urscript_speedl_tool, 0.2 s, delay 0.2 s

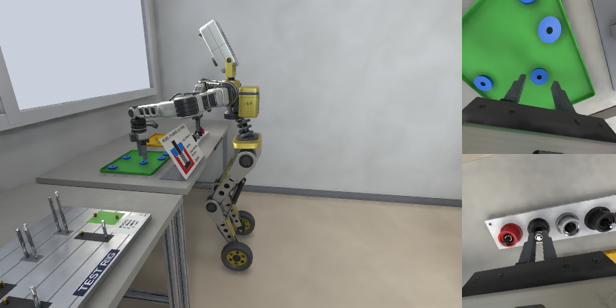R -220 388 1565, 0 100 0, -10 0 -99, 14. L -425 400 1080, 0 100 0, 60 0 -80, 52. Base. Camera 449, 0 34 94, 100 0 0

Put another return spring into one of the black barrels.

speedl(in_tool([0.000, 0.000, 0.007, 0.00, 0.00, 0.00]), a=5) # right
rq_move(228) # right
speedl(in_tool([0.000, 0.000, 0.000, 0.00, 0.00, 0.00]), a=5) # left
rq_move(134) # left
set_base([0.000, 0.000, 0.00])
